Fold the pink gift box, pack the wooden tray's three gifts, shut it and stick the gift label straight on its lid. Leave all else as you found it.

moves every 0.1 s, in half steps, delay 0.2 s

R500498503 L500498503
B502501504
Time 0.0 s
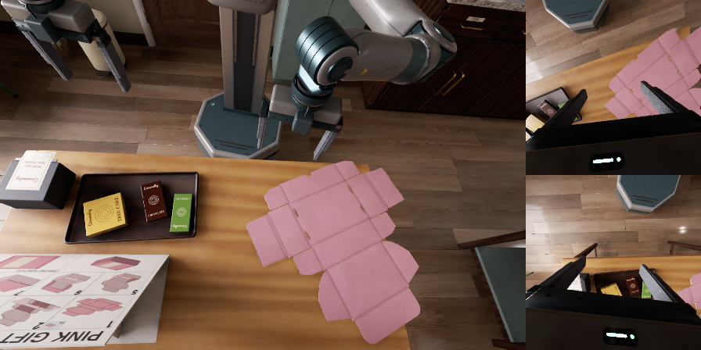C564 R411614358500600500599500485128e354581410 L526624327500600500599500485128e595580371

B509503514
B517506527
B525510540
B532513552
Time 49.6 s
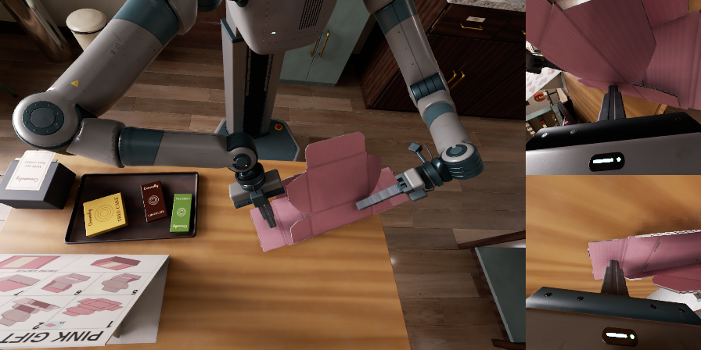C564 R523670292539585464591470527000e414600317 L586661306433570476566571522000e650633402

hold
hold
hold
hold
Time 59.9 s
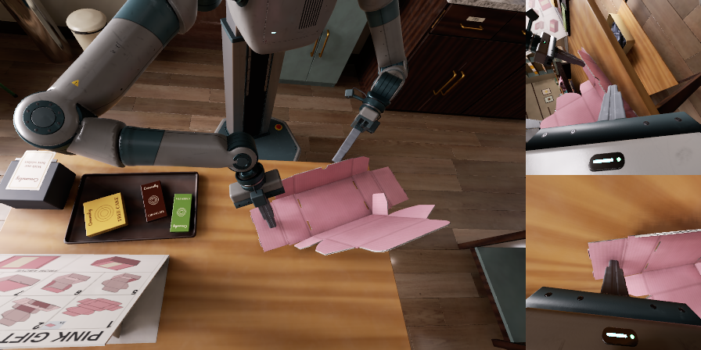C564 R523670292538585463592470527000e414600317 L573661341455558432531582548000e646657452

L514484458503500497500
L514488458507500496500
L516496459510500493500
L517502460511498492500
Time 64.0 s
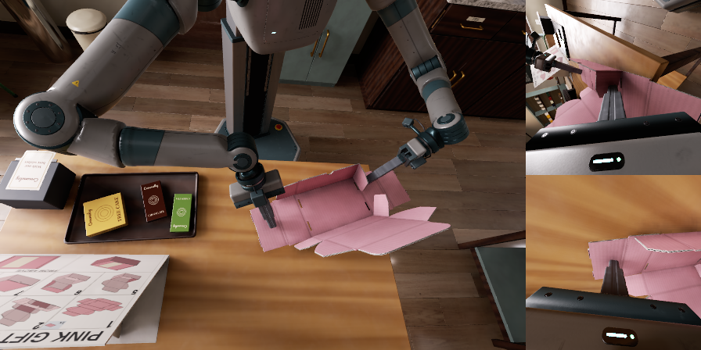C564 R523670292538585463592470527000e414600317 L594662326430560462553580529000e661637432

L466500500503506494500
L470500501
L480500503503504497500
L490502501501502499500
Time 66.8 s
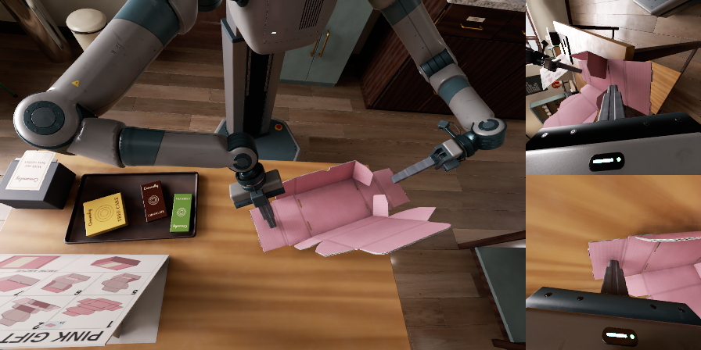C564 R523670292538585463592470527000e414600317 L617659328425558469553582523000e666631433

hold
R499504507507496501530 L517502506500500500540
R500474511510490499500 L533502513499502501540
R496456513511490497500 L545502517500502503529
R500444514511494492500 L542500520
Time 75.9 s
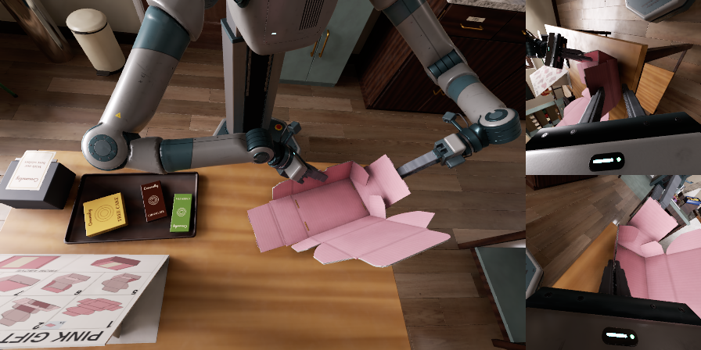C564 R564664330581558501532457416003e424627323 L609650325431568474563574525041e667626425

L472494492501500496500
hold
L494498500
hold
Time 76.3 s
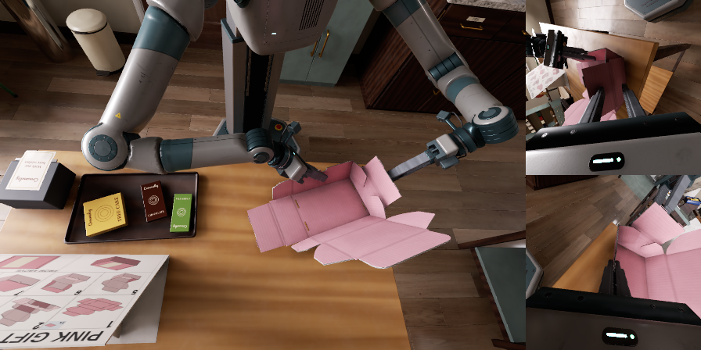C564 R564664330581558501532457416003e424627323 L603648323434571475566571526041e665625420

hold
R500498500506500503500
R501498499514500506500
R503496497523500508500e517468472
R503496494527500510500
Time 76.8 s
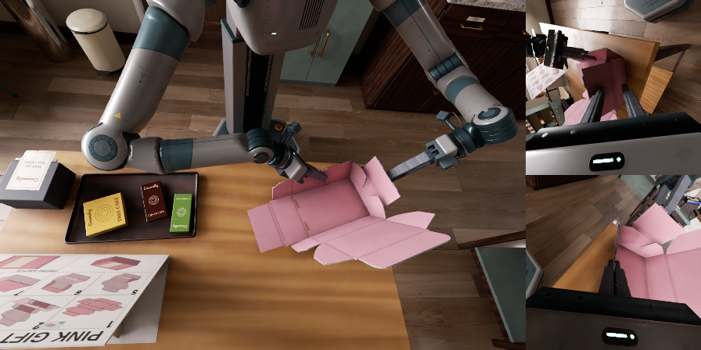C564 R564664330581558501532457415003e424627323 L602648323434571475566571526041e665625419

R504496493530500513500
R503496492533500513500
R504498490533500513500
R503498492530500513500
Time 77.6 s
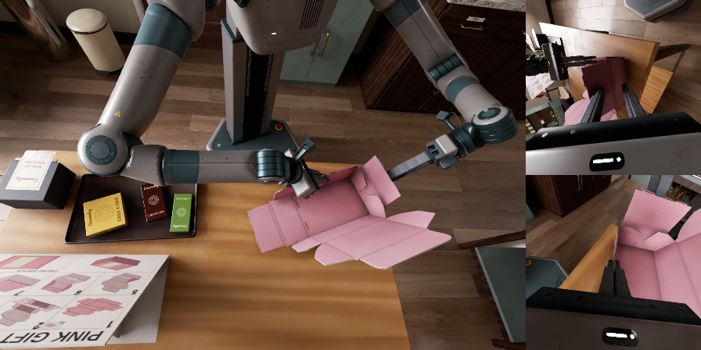C564 R565663327573564523536492407003e430617315 L602648323434571475566571526041e665625419

R501500499506500503500
hold
hold
hold
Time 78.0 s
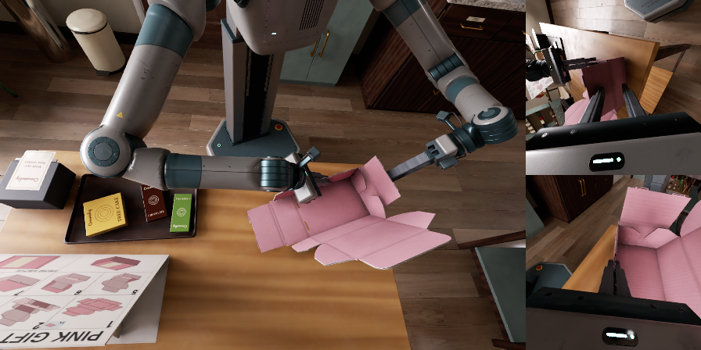C564 R565663326571564528536501407003e432617314 L602648323434571475566571526041e665625419

hold
L490496499
L482496496
L475496494501500496500
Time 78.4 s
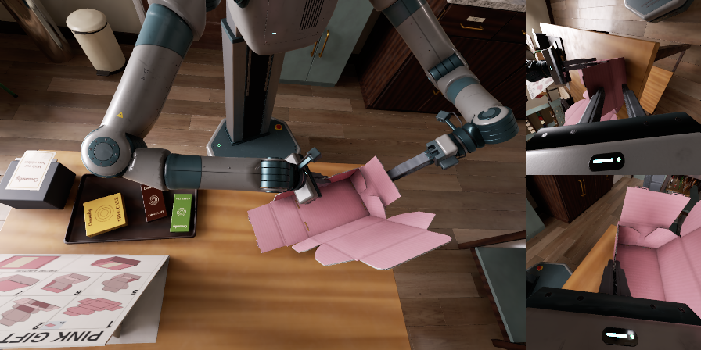C564 R565663326571564528536501407003e432617314 L602648323434571475566571526041e665625419

L476496493503500492500e494488472
L476498493503502489500
L476502493503502489500
L476506493504500487500
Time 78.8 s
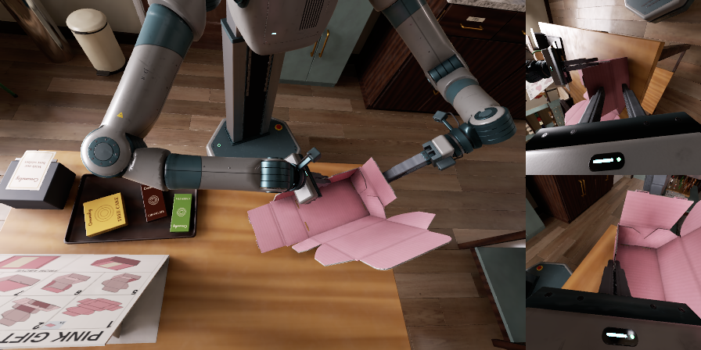C564 R565663326571564528536501407003e432617314 L599648322435572476567569527041e664624417

L477510494506500486500
L480512494507500482500
L483516497508500480500
L486516497510500476500
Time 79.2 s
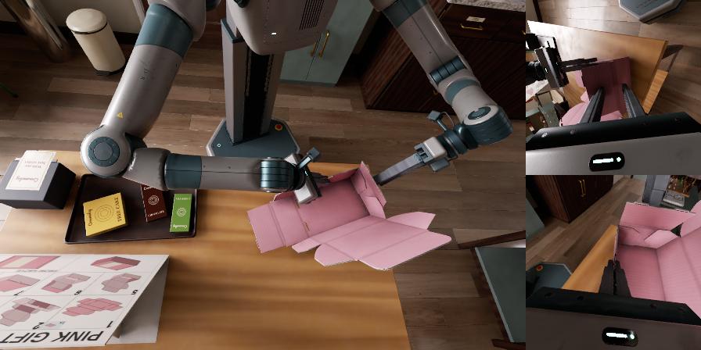C564 R565663326571564528536501407003e432617314 L596649320441577478572563528042e663622412

L490518499510500473500
L493518499510502473500
L496518501511502472500
L496518501511500472500
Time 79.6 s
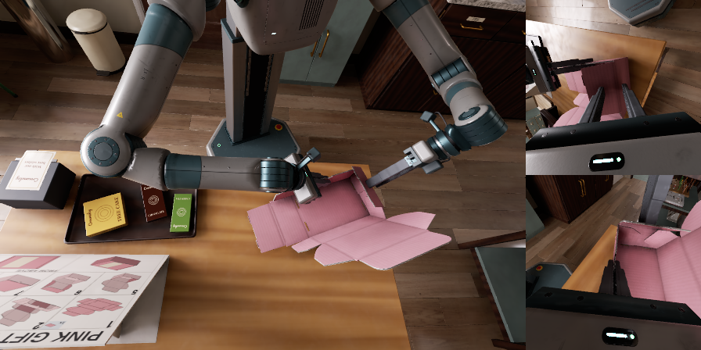C564 R565663326572564528536501407003e432617314 L593651319451585482579552531042e661619405

L496518501511500472500
L496518501508500480500
hold
hold
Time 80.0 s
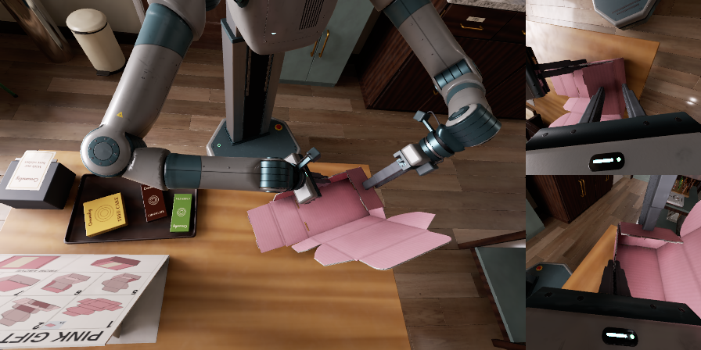C564 R565663326572564528536501407003e432617314 L593652319465593487586537534042e658615397

hold
hold
L496518501497500508500
L496518501493500518500
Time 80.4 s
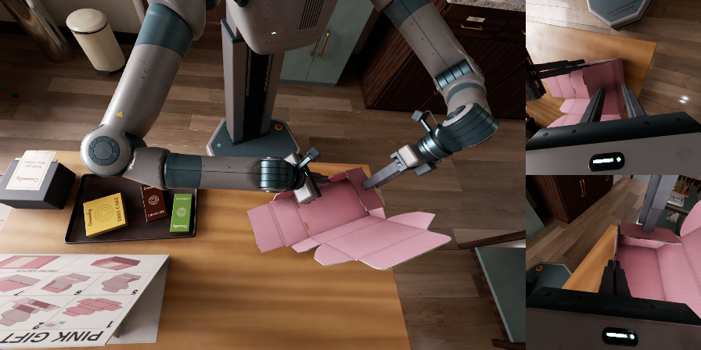C564 R565663326572564528536501407003e432617314 L593652319469594488588534534041e657614395

L494518500490500527500
L494518500490500530500
L494516500490500530500
L494514500490500530500
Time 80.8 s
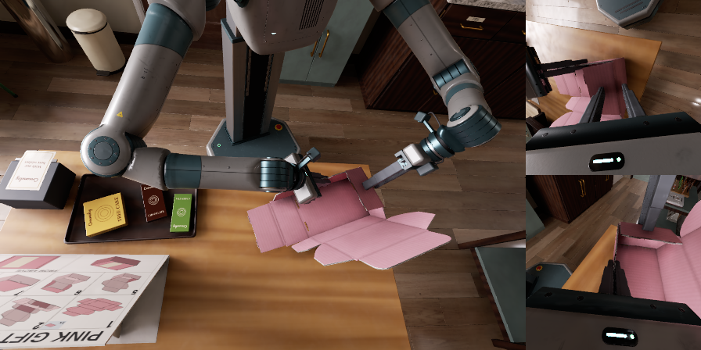C564 R565663326572564528536501407003e432617314 L593652319458589484583545532042e659617400

L494514500490500527500
L494512500492498523500
L494512500494498514500
hold
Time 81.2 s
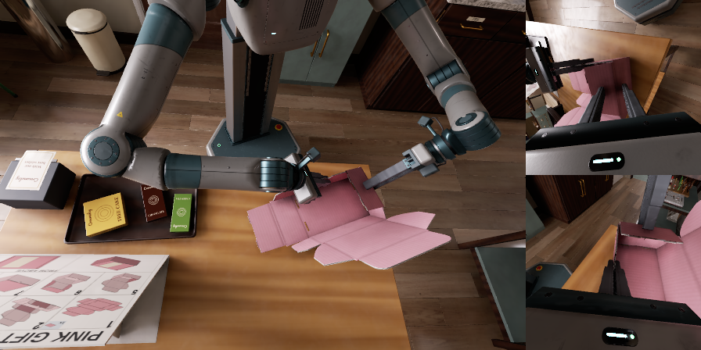C564 R565663326572564528535501407003e432617314 L592653319442579479574562528042e660624408

hold
hold
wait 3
R500500503501500501523
hold
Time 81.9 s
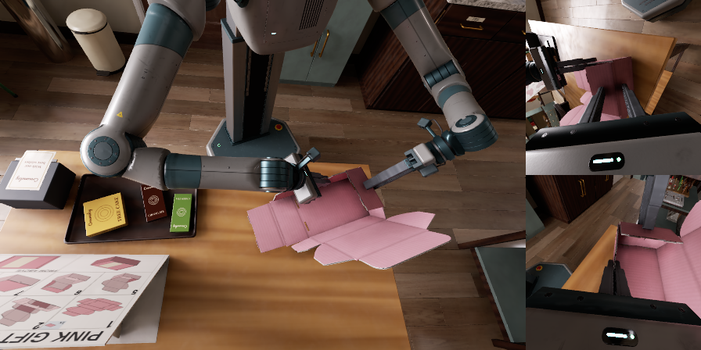C564 R565663326572564528535501407003e432617314 L592653319438575476570566527042e660626412

hold
R500498500
hold
hold
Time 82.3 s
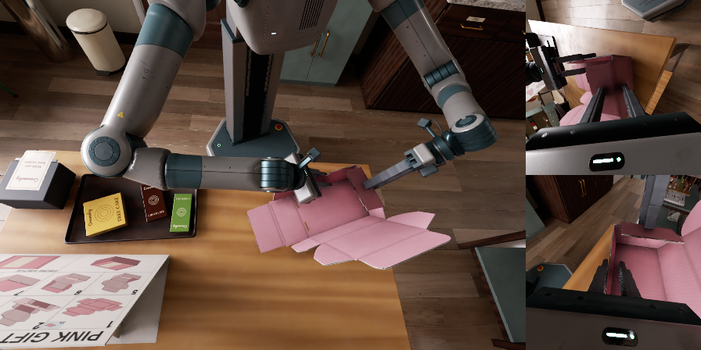C564 R565663327571564528535502407026e432617314 L592653319438575476570566527042e660626412

hold
hold
R500498500500500500492
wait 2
R499500501500500500492
hold
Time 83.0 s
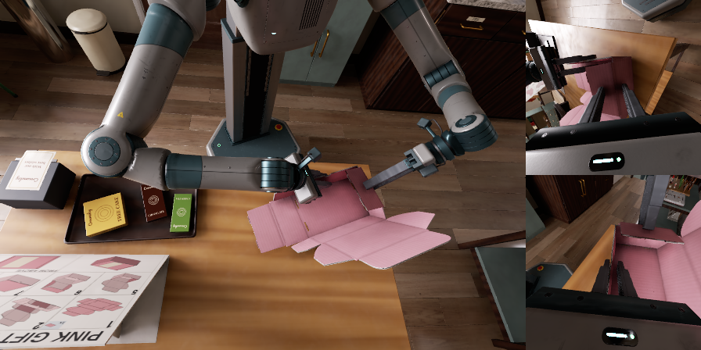C564 R565663326571564528536502407018e432617314 L592653319438575476570566527042e660626412

R499500501500500500496
hold
R499498501500500500497
L499508501
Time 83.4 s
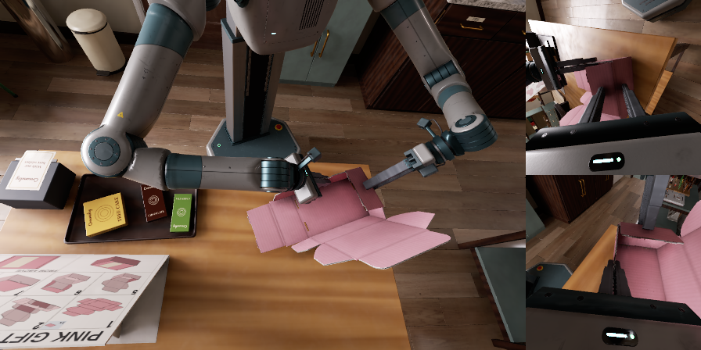C564 R565663326571564528535501407003e432617314 L592653319438575476570566527042e660626412

hold
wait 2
L500510508503486494528
L500510517506472492500
L497508525507460487500
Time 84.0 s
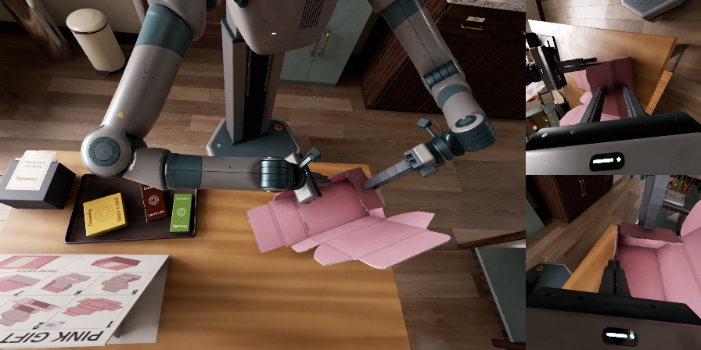C564 R565663326571564528535501407003e432617314 L592653319438575476570566527042e660626412

L489498528508456486500
L486498531508454486500
L486498531510454487500
L489500531508454489500
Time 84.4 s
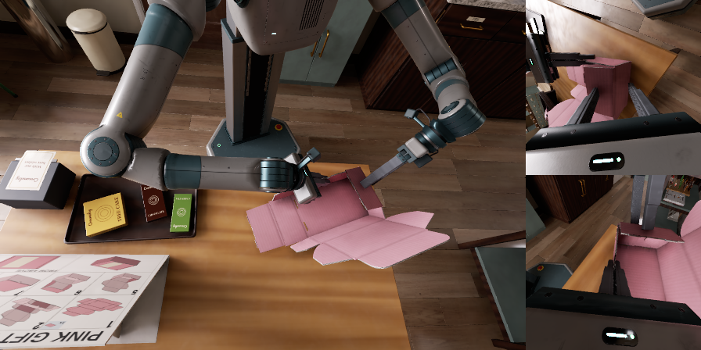C564 R565663326571564528536502407003e432617314 L592654322450580467566560545070e662627416

L489500531508454492500
L490502530508456492500
L490502527510458493500
L490502521510462493500
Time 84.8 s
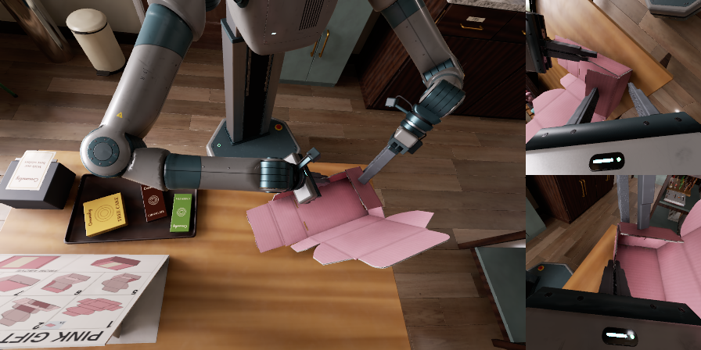C564 R565663327571564529536502407003e432617314 L590653327465584459554554565070e662627417

L490502516508464494500
L490502510508470497500e480504466
L492502503508474497500
L493502499506480497500
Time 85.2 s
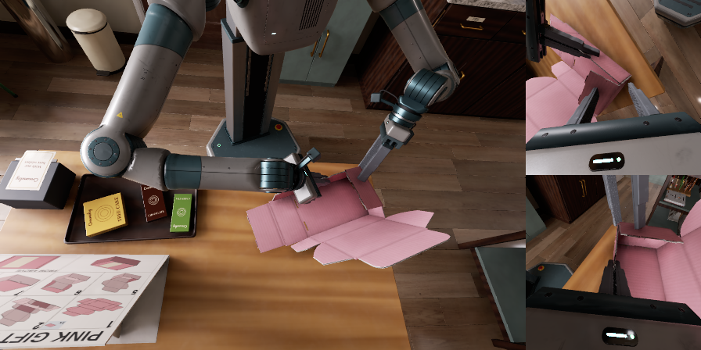C564 R565663327571564529536502407003e432617314 L589653329478587456539549578070e659629413

L494504494504486499500
L497504494501492499500
hold
hold
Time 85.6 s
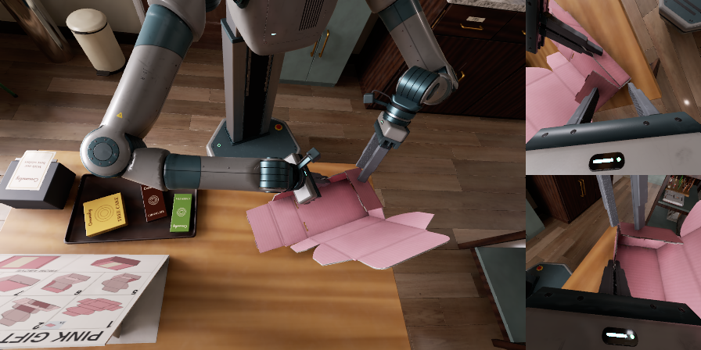C564 R565663326572564528535501406003e432617314 L588653329484588456530547583070e657630409

hold
hold
hold
hold
hold
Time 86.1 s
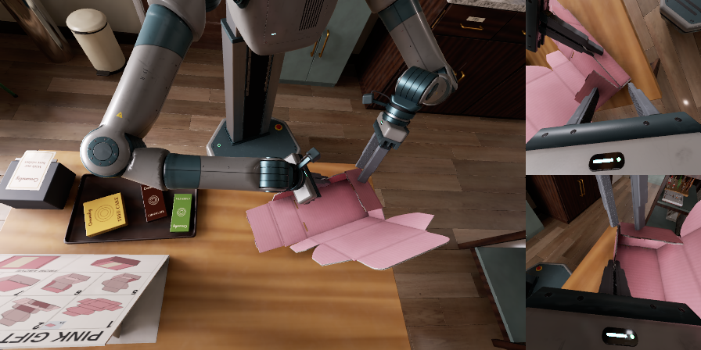C564 R565663326572564527535501406003e432617314 L588653329485588455529547583070e656630408

L499500499
L497496497501502501500
L493496496
L490498496
L490500496501502499500
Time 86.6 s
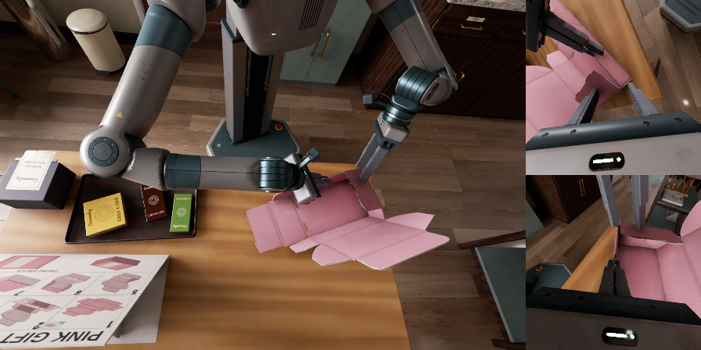C564 R565663326572564527535501406003e432617314 L588653329484588456529547583070e656630408

L490502496
L493506499
L494508500
hold
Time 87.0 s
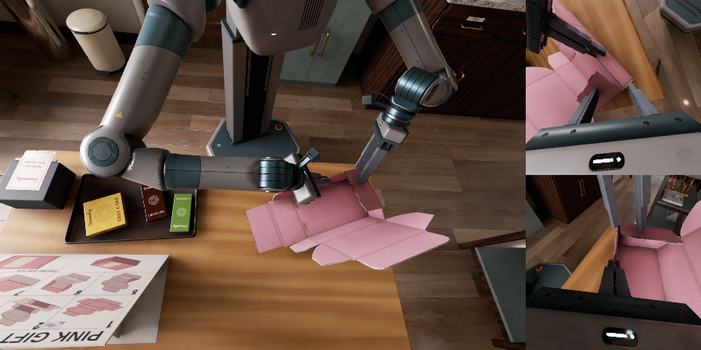C564 R565663326572564527535501406003e432617314 L586653328484588456530547583070e655630406

hold
hold
hold
hold
hold
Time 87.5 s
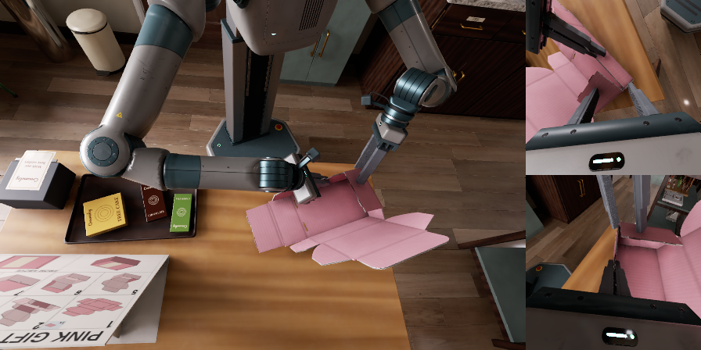C564 R565663326572564527535501406003e432617314 L586653328484588456530547583070e655630406

hold
R503500506501498501527 L497502500501502501494
hold
L499502501501500499495
L499502501501500499500
hold
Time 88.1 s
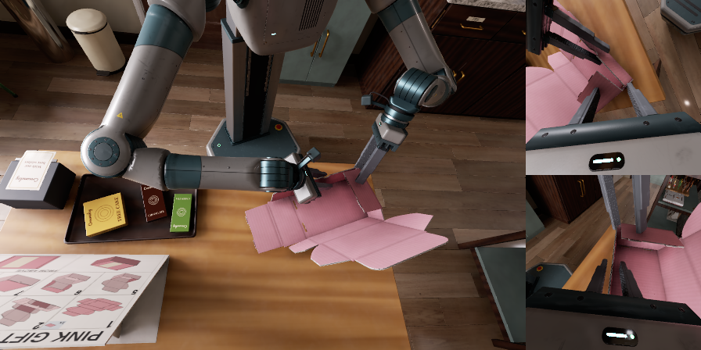C564 R565663326571564528535502406030e432617314 L586653327484588456530547583065e655630407

hold
hold
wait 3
R483470494497500500500
R466444486
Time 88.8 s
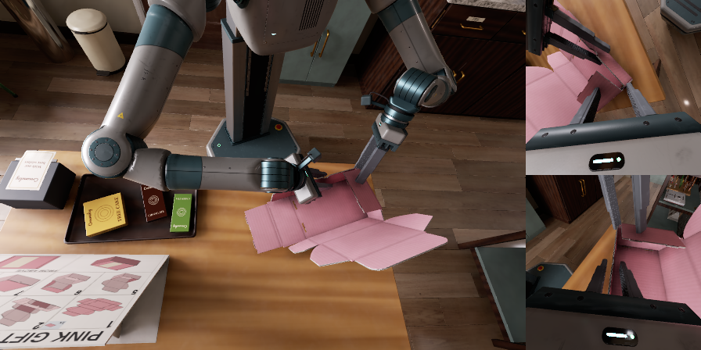C564 R565663326571564528536502407030e432617314 L586653327484588456530547583062e655630406

R452426475
R445428470499500499500e449450503
R439436462503500497500
R436442453507500496500
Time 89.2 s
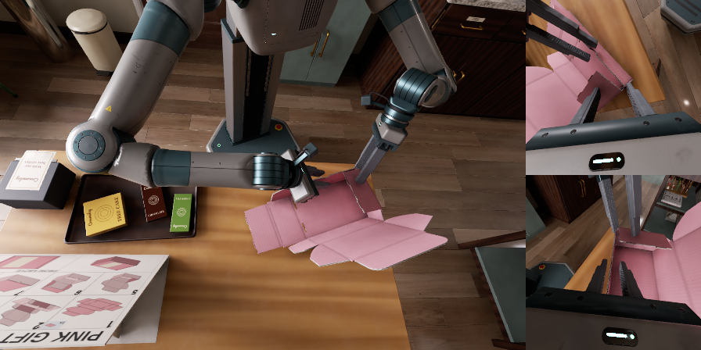C564 R559655324571565527535501406030e428613314 L586653327484588456530547583062e655630406

R438456446511500497500
R442472439514500497500
R445486434516500499500
R448496428518500499500
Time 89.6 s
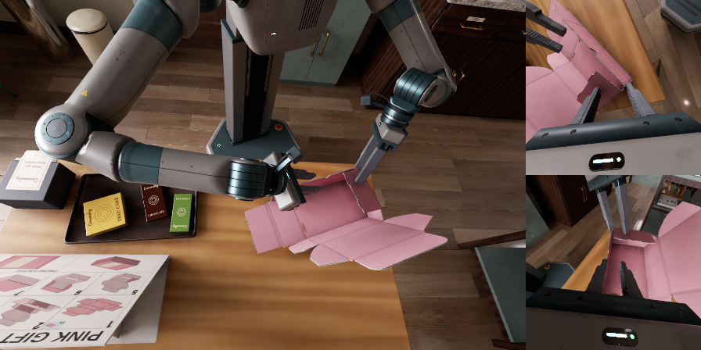C564 R549646315572562530535504406030e419606316 L586653327484588456530547583062e655630406

R448502422518500499500
R452504418518500499500
R458506415518502499500
R463510415518502499500
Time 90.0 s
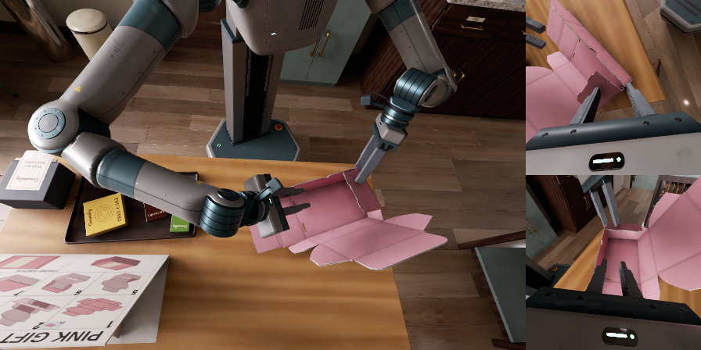C564 R540645302573558536535514407030e415605317 L586653327484588456530547583062e655630406

R472514415520502500500
R480518418521502501500
R484526419524502504500
R489534421524502504500
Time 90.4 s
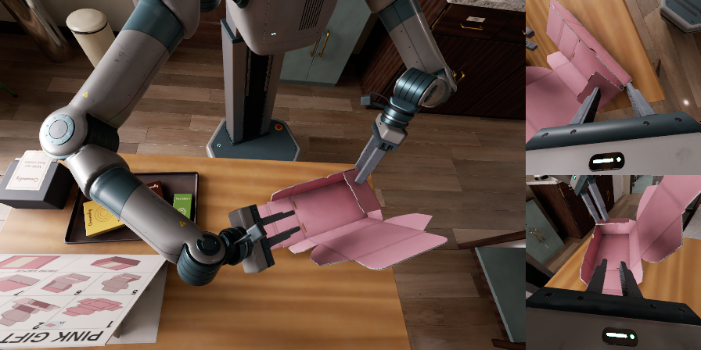C564 R533647287574553542535524409030e419607316 L586653327484589456530547583062e655630406

R493544422525502506500
R494548429524502504500
R497536452516502504500
R500518477508502503500
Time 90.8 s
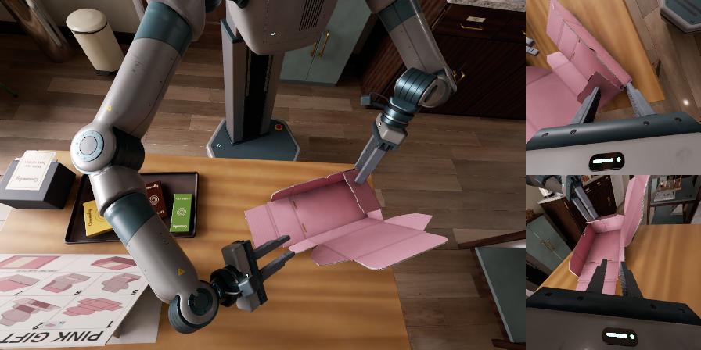C564 R531653273573547549533538414030e432611311 L586653327484589456530546583062e655630406

hold
hold
hold
hold
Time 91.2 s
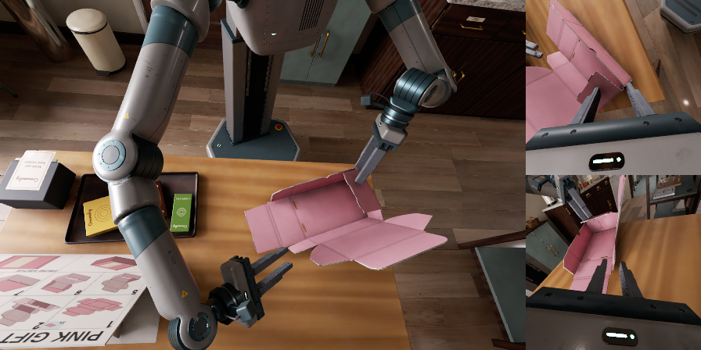C564 R531657269573545551532544416030e442612308 L586653327484589456530547583062e655630406

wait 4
R520506514
R540514525
R557520534
R561520535e520514500
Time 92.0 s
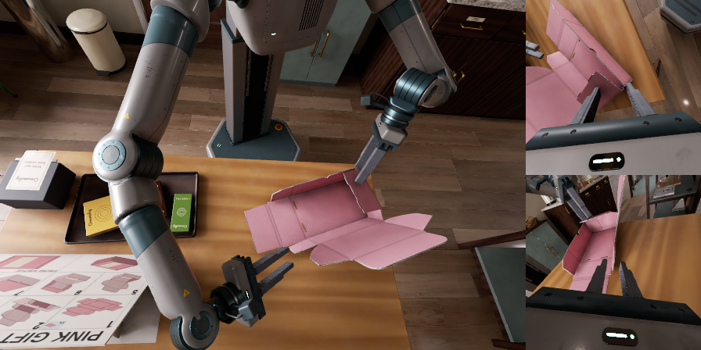C564 R533657269573545551532544416030e442612308 L586653327484589456530546583062e655630406

R564516535
R562512534
R564508533
R564506533
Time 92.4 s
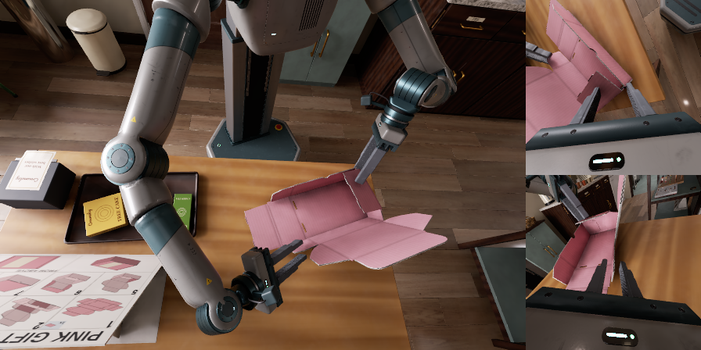C564 R543661275573545551532544416030e444615309 L586653327484589456530546583062e655630406

R565504531
R564502530
R547502521
hold
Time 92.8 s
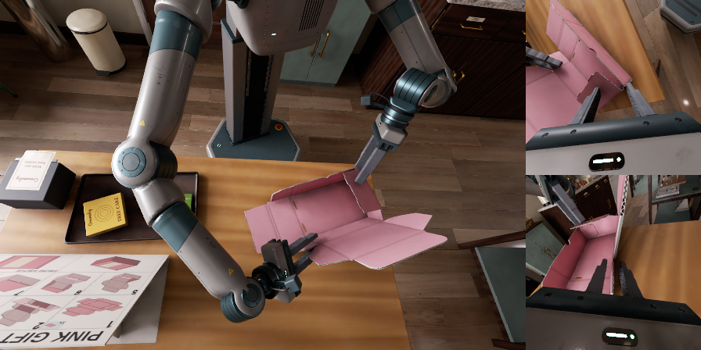C564 R554662280573545551532544416030e448617308 L586653327484589456530546583062e655630406

hold
hold
hold
R500498503500500500493
hold
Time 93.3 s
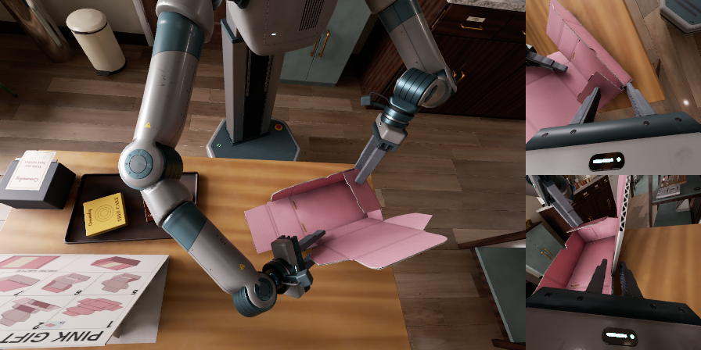C564 R558663282573545551532544416030e451618308 L586653327484589456530546583062e655630406

R499498501500500500493
hold
R499498501500500500493
hold
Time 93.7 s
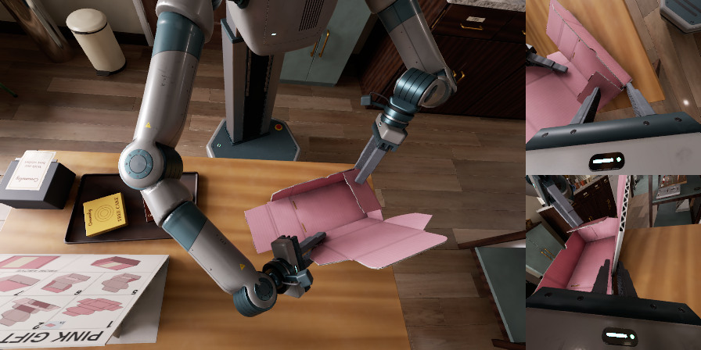C564 R558663282573545551532544416018e451618308 L586653327484589456530546583062e655630406

R500498503500500500496
hold
R501498501500500500497
hold
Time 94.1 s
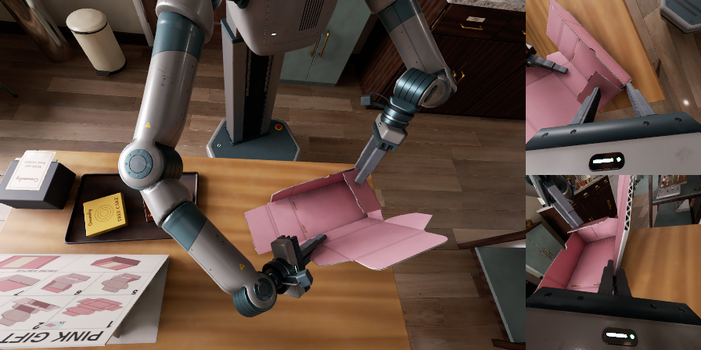C564 R558663282573545551532544416004e451618308 L586653327484589456530547583062e655630406

R500498503500500500500
hold
hold
hold
R500498503499500499500
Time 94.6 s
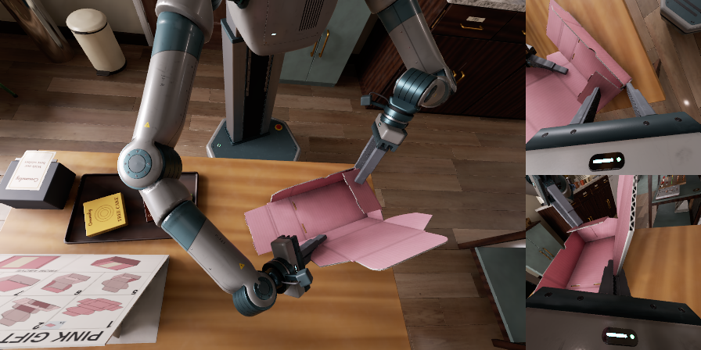C564 R558663282573546551532543415002e451618308 L586653327484588456530547583062e655630406

R499496504494500497500
R499496507487500496500
R497496508479500493500
R497496511472500489500
R497498514466498489500
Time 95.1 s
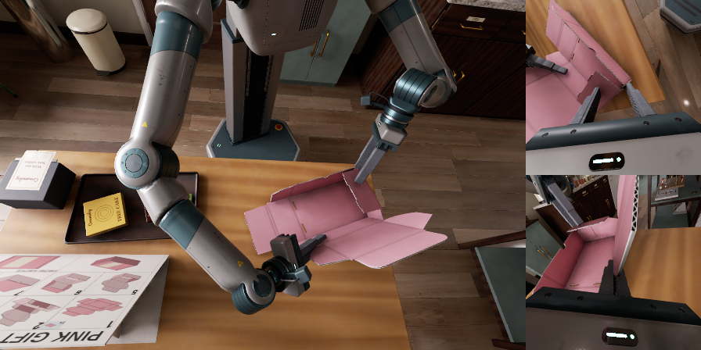C564 R558662282574546549532539414002e449618309 L586653328484589456530546583062e655630406

R499502516462498487500
R501504516460500489500
R503506514462500490500
R497498511472500489500
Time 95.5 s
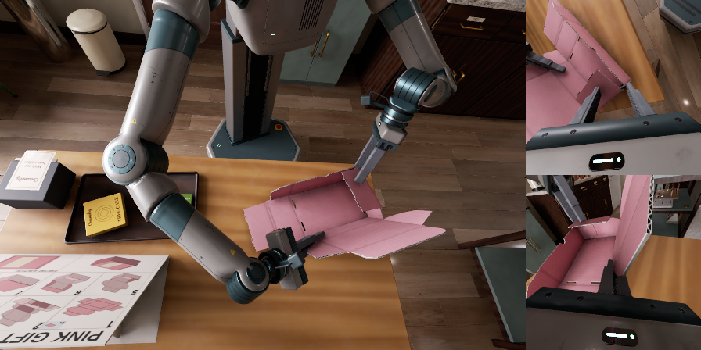C564 R557661283577548542535524409003e443618310 L586653328484589456530546583062e655630406

R499500510477500492500
R499498510479500493500
R499498507484500496500
R500498506
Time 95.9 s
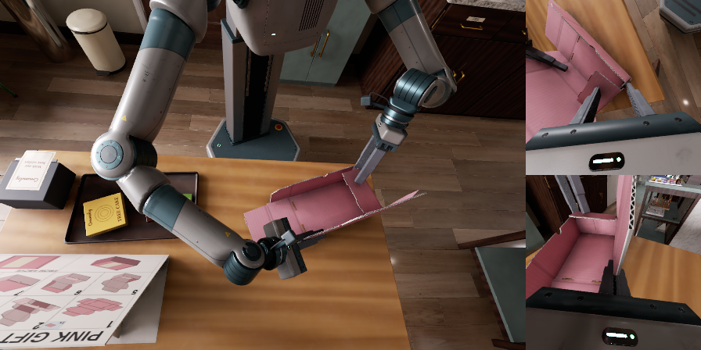C564 R557662285580550533535505407002e436620313 L586653328484589457530546583062e655630406

hold
hold
hold
L499500499503500500500
L496500496507500499500
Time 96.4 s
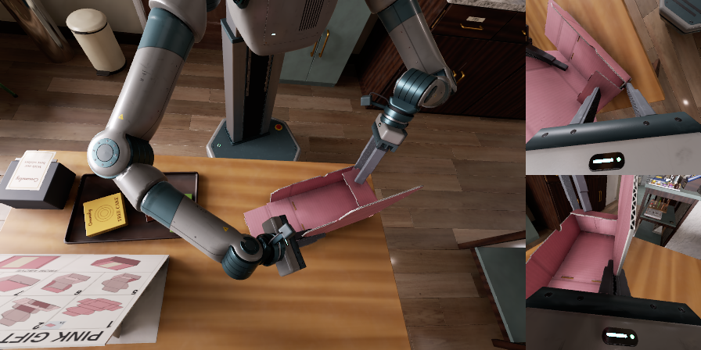C564 R557662285581550531536500407002e434620314 L586653328484589457530546583062e655630406

L494502494513500496500
L493504493517500494500
L493504493521500493500e486466449
L494506492523500492500e492450446
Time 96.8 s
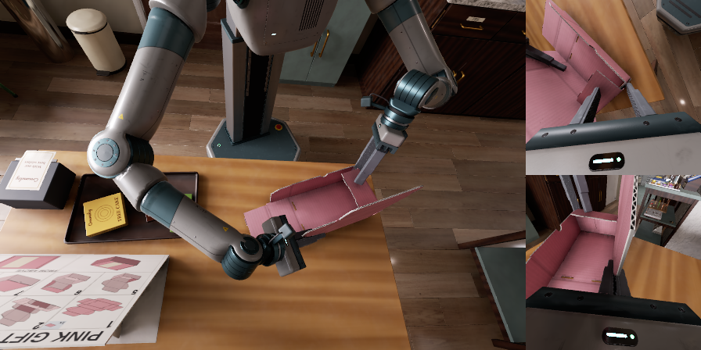C564 R556662285581550531536500407002e433620314 L586654327485591460531542585062e654629403

L496506493524500490500e494440443
L497508494525500492500e492440443
L496510496527498490500e489440443
L496510496528498492500e486442446
